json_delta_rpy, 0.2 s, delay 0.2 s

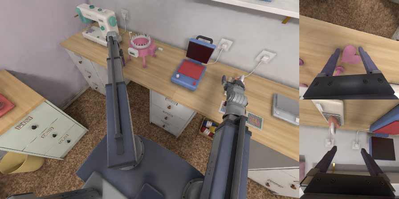R 693 -124 177, 93 7 -36, -7 100 0, 80. L 576 668 21, 0 0 -100, -33 94 0, 62. Camera 33 43 715, 45 28 -85, 52 -85 0

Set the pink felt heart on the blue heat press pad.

{"right": {"position": {"x": 0.3, "y": -0.9, "z": -2.3}}, "left": {"position": {"x": 0.2, "y": 0.3, "z": -2.8}}}
